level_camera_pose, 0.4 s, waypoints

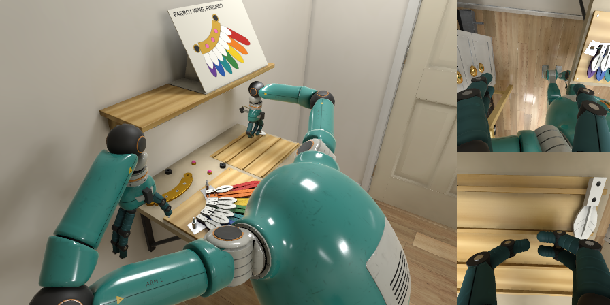R 108 737 1324, -3 100 0, 54 1 84, 10, tips 0 -14 130, 12 13 131, -12 13 130. L -203 539 530, 0 100 0, 58 0 82, 126, tips 0 75 145, 12 -74 147, -12 -74 147. Base. Camera 774, -1 53 85, 100 2 0
R527684581497600500554501584010t500500500i500500500m500500500 L449635383500600500558500582126t500500500i500500500m500500500 B500500500

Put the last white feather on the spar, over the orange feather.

R534685604497600502560500580010
